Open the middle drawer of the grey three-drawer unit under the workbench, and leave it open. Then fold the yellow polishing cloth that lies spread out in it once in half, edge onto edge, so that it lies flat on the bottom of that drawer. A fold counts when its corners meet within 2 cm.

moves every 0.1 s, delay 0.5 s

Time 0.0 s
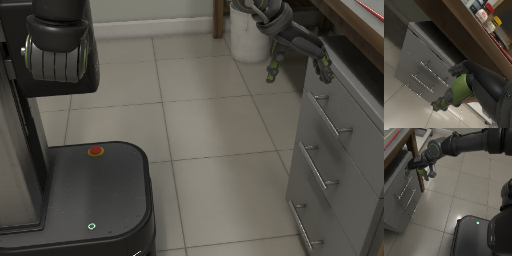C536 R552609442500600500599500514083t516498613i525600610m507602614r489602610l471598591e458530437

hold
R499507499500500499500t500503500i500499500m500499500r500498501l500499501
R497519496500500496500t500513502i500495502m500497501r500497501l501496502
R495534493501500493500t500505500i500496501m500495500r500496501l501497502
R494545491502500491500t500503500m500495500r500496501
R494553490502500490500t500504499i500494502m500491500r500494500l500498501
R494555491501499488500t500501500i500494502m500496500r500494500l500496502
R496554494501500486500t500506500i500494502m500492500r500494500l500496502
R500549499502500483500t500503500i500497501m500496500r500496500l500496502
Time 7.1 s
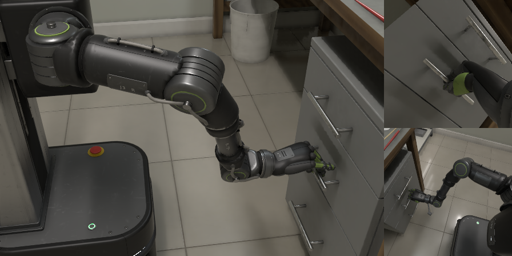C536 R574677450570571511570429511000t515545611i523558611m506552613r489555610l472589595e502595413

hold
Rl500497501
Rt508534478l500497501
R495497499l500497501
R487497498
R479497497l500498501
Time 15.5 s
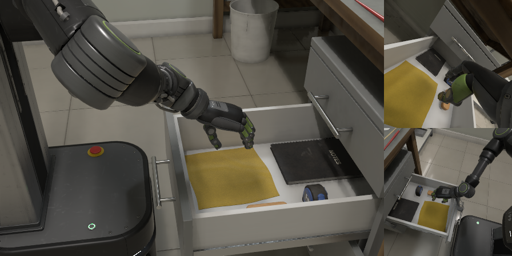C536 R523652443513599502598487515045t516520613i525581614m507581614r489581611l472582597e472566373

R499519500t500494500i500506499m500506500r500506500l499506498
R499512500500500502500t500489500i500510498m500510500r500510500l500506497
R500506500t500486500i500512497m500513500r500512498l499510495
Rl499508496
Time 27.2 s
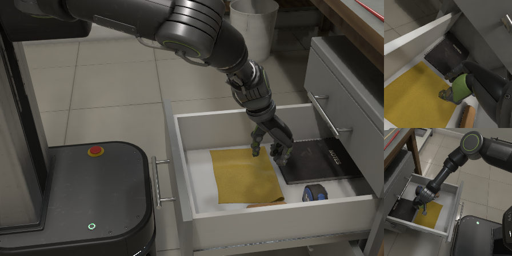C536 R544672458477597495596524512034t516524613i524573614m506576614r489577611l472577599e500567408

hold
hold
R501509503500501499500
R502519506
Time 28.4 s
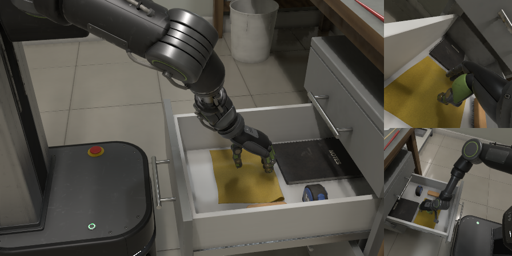C536 R537682459498600500600502508049t516517613i524582614m506583614r489583611l472582597e497577407

R500500500
hold
R499501501
R499501501
R500502500
hold
R496501500
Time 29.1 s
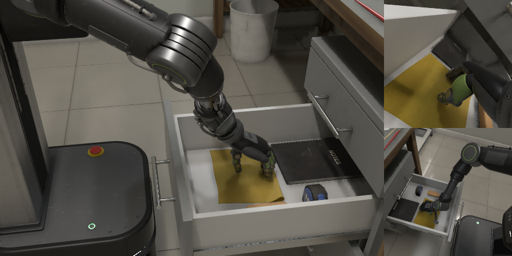C536 R538684459498600500600502508049t516517613i524582614m506583614r489583611l472582597e497579408

R491501499
R487501498500499500500m500501500
R486501498500498500500
R486501498500498501500
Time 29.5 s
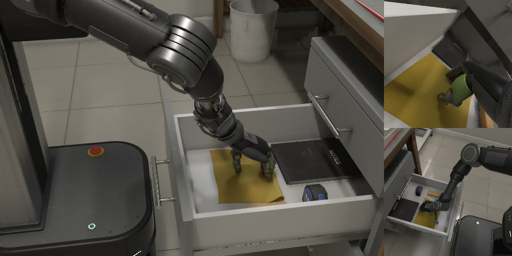C536 R538685459499600500600501508049t516517613i524582614m506582614r489583611l472582597e497579408

R486501498m500499501
R486501498500499501500
R485502498500498501500
R485502498m500498500
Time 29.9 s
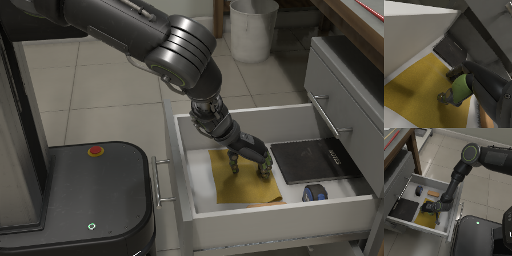C536 R534685458499600500600501508049t516517613i524582614m506584614r489583611l472582597e496579407

R485502498500499501500m500497500
R488502498500499501500t500503500i500497500m500495500r500497500l500499500
Rt500502500i500499500m500499500r500495500l500497501
Rt500509499i500496500m500498499r500495500l500497501
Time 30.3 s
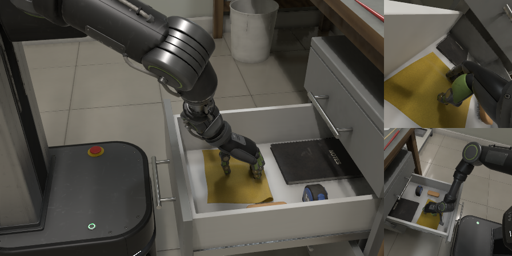C536 R529685458499600500599501510050t516517613i524582614m506585615r489583611l472582597e495579405

Rt500501500i500502500m500499500r500498500l499500500
Rt501507499i500499500m500497500r500498500l500499500
Rt500498500i500501500m500498500r500502500l500502500
Rt500501500i500497500m500495500r500498500l500501500
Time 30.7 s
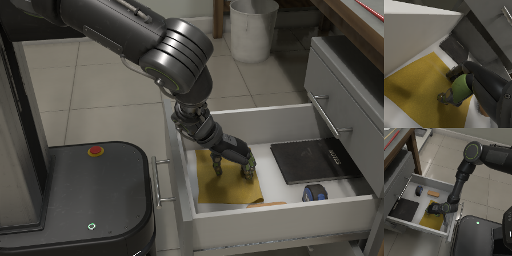C536 R525685457499600500599501512047t516518613i524581614m506583615r489582611l472581598e495579403

Rm500495500l500501500
hold
Rm500496500
hold
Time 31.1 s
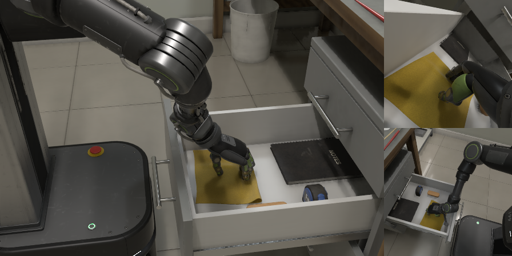C536 R524685457499600500599501512041t517524613i524580614m506583614r489578611l472577599e495579403

Rt500501500i500503500m500500501r500498500l500498500
Rt500507499i501500500m500499500
Rt500500501i500501500r500501500l500501500
R499501500i500498500m500499500r500501500
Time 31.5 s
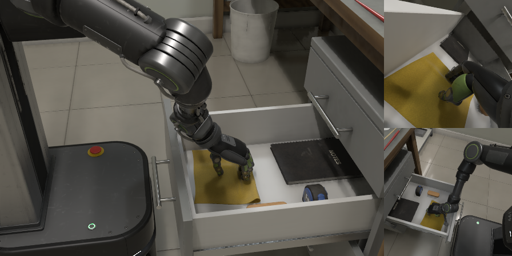C536 R524685457499600500599501512038t516523613i524578614m506579614r489577611l472578598e495579403

hold
Rt500503500m500496500r500497500l500497501
Ri500499500
Ri500499500
hold
R499501500i500499500
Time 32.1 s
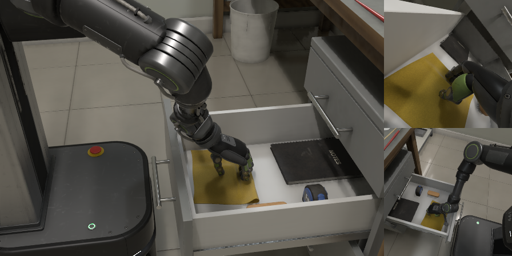C536 R524685457499600500599501512037t516524614i525578614m506577614r489576611l472578598e495579403

hold
Rt500503500i500497500m500496501r500496500l500498500
Ri500504500
Rt500505500m500496500r500495500l500503500
Rt500505500m500495500r500496500
Rt500506498i500497500m500498499r500499500
Rt500502500i500499500m500499500r500498500l500499500
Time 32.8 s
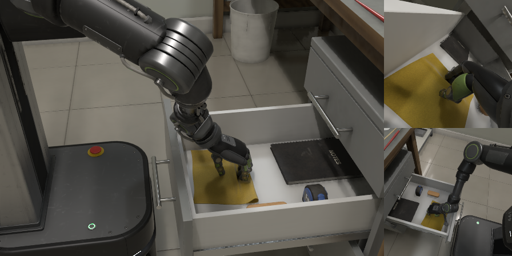C536 R524685457499600500599501512031t516528613i525577614m506573614r489573611l472575599e495579403

Rt500504500i500494500m500496500r500495500l500493501
Rt500502501i500490500m500497501l500490501
R499501500t500503500m500497501
Ri500491499m500498500
